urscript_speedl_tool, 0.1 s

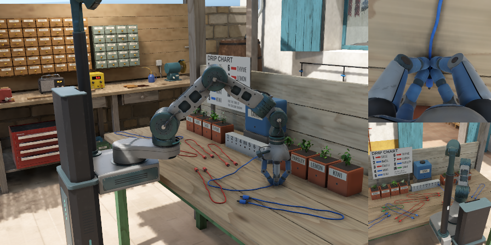R 350 608 1412, 1 100 0, 18 0 98, 8, tips 0 -13 158, 14 0 158, 0 15 158, -14 0 158. Base. Camera 1466, -1 24 97, 100 3 0

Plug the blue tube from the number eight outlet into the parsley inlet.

speedl(in_tool([0.000, 0.000, 0.000, 0.00, 0.00, 0.00]), a=5)
rq_move(255)
set_thumb([0.000, -0.010, 0.000])
set_index([-0.020, 0.000, -0.001])
set_middle([0.000, -0.013, 0.001])
set_ring([0.013, 0.000, 0.000])
set_base([0.000, 0.000, 0.00])
